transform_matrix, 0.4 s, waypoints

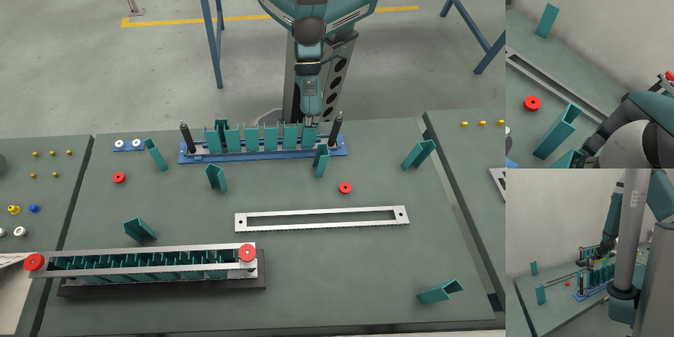R 282 380 145, -7 6 -100, 65 76 0, 0, tips 16 41 125, 17 53 126, 7 45 64. Base. Camera 676 716 773, -26 -43 -86, -82 57 -4
matrix: -0.761 0.645 -0.071 0.282 0.642 0.764 0.064 0.380 0.096 0.003 -0.995 0.145; gripper: 0.000; thumb: 0.016 0.041 0.125; index: 0.017 0.053 0.126; middle: 0.007 0.045 0.064
base: 0.000 0.000 0.000

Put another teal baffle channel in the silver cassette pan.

matrix: -0.765 0.640 -0.074 0.277 0.637 0.768 0.064 0.381 0.098 0.002 -0.995 0.131; thumb: 0.018 0.050 0.122; index: 0.018 0.044 0.123; middle: 0.007 0.044 0.065
base: 0.000 0.000 -0.001
